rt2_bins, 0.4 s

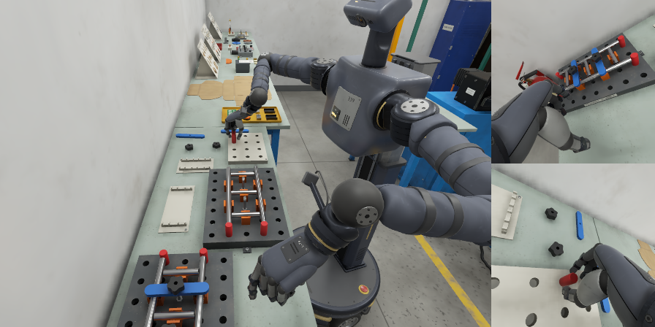R 419 -318 912, 0 0 -100, 74 -68 0, 15, tips 15 26 124, 15 68 126, 7 43 74, -10 40 66, -21 39 59. L 552 466 1033, 0 0 -100, -100 0 0, 54, tips 15 0 124, 15 -94 126, 6 -43 74, -10 -40 66, -22 -39 59. Base. Camera 698 717 1504, -25 -78 -57, -95 30 1

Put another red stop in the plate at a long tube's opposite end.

0 128 128 128 128 128 128 237 128 132 128 128 122 128 128 128 128 128 128 128 128 128 128 128 128 128 128 128 128 111 128 128 128 128 128 128 128 128 128 128 128 128 128 128 128 128 128 128
